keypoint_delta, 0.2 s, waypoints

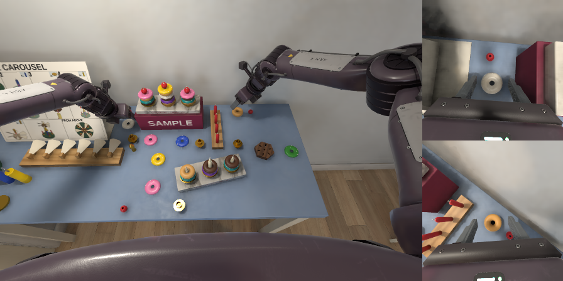R 122 561 574, -29 91 30, 71 0 70, 68. L -366 593 509, 0 90 43, 100 0 1, 70. Base. Head -2 56. Camera 632, 0 83 55, 100 0 0

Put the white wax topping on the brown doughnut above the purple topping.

R499500499501499501501499501 L500505499 B500500500
